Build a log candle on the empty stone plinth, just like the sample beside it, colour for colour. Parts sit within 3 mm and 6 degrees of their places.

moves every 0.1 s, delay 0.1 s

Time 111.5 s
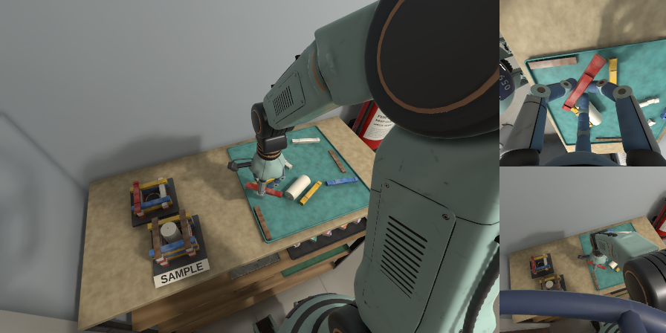C550 R502631345498600498539502592017t500481647i512509645m488509645e532509290 E478551

R448500502499517502500
R448501502499517501500
R447501503499517501500
R445501504499518501500
R446501505499517502500
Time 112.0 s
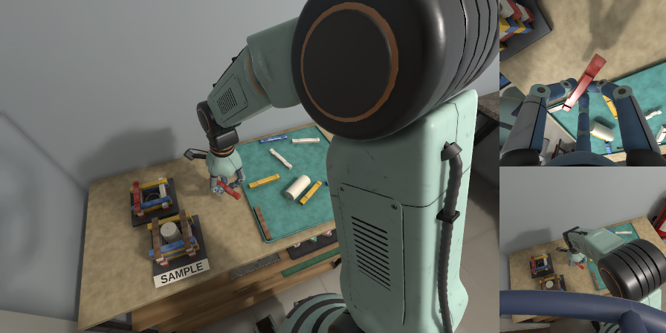C550 R473631347497600498567504574017t500481647i512509645m488509645e520515295 E478551

R445502505499517502500
R447502504499517501500
R447502503499517501500
R449503503499517501500
R454506503499515501500
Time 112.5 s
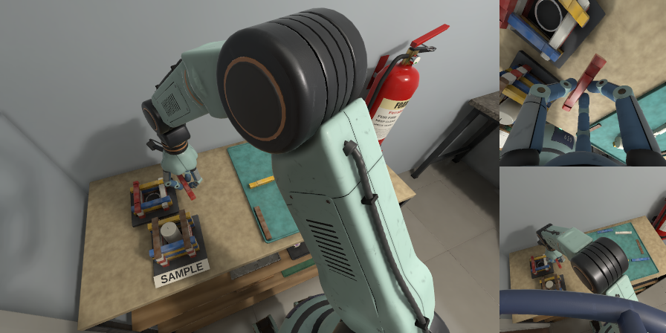C550 R447631348495600497585506552017t500481647i511509645m488509645e504526301 E478551

R463508502500512501500
R477510501500508501500
R489510501500504501500
R497506501
R500502500
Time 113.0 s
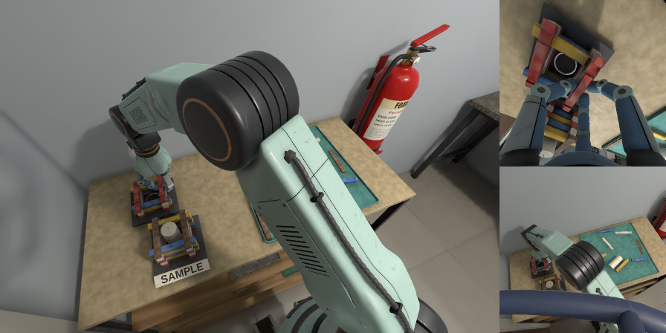C550 R433636349494600497593506537016t500481647i511509645m488509645e497533303 E478551

R500500500500500501500
R500500500
hold
hold
R500501499499500500500
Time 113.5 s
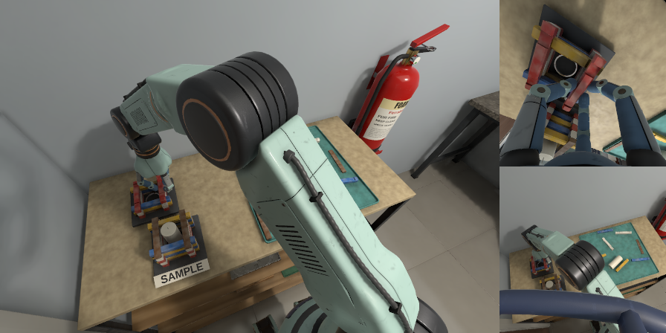C550 R433636349493600497593507537016t500481647i511509645m488509645e497533303 E478551

R499502499498501500500
R499504499
R500506500
R500505500
R500504500
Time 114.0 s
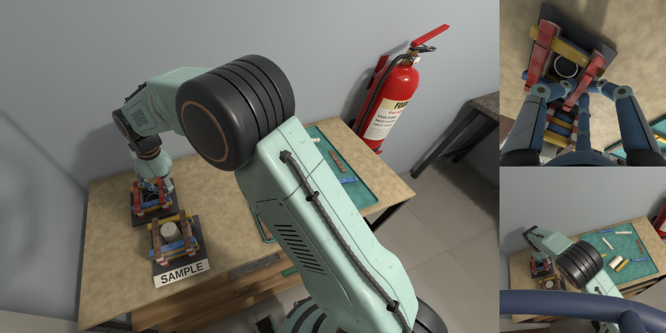C550 R432638349493600495593508536016t500481647i511509645m488509645e496534304 E478551

hold
R500501500
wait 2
R499501500t500505498i498497499m502497499
Rt500502500i499499500m501499500
Rt500499500i501500500m499500500
Rt500497500i503501500m497501500
R500498500t500495500i505502500m495502500
R500494500
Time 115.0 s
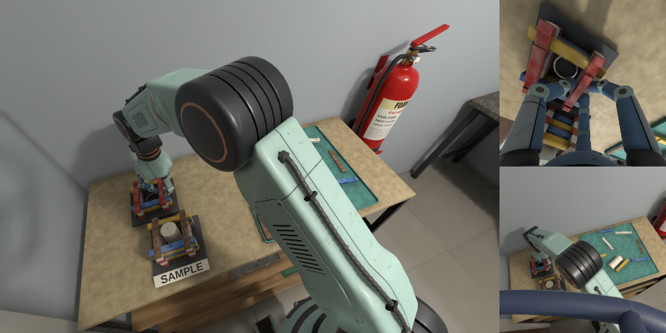C550 R432639349493600495593508536022t500478648i513511645m486511645e496534304 E478551

R502489501
R505485503500499500500t500499499i503500501m497500501
R514485511501494500500t500500499i503500501m497500501
R524487519501489500500i503500501m497500501
R533491524502485500500t500501500
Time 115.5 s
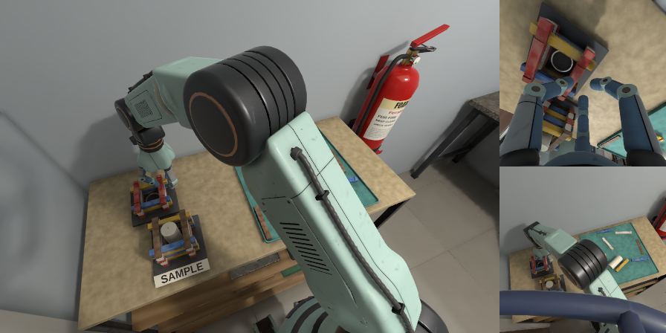C550 R438631353494600496590508544029t500476647i518512646m481511646e501531304 E478551

R539495528502483500500i502500501
R541497530502482500500
R541499531503482499500
R540499530503483499500
R541498530503482499500
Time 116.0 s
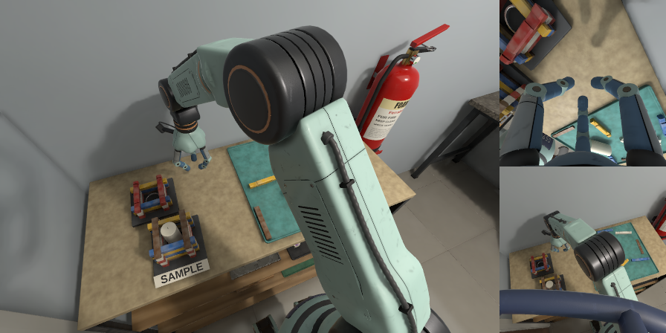C550 R460630369495600498570505571030t500477647i520512647m481512646e511528309 E478551

R542499530502482499500
R540500529502483499500
R540501530503482499500
R538500529503482499500
R540499530502482498500
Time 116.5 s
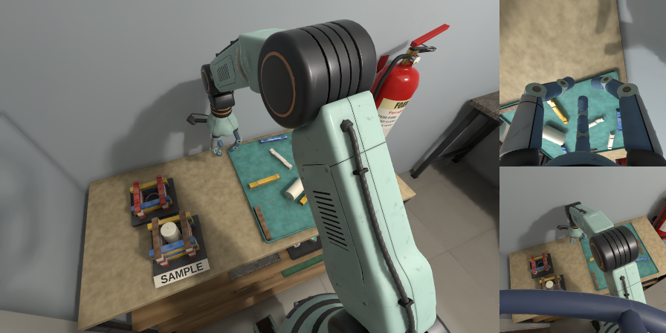C550 R482630386496600501542501591030t500477647i520512647m481512646e520529315 E478551

R541498531502482498500
R541499531503482499500
R541500529503482499500
R540502529502483498500
R539505529502483498500
